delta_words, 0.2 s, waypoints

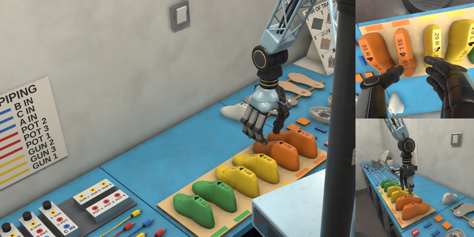R 212 939 1384, -3 100 -1, -88 -3 -48, 54, tips 0 -39 176, 30 30 178, 0 39 178, -30 44 178. Camera 1067, -5 53 85, 100 9 0

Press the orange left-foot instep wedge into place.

R right 20 down 9 away 17 tipaway 0 open 1t500499501i500500501m500500500r500500500
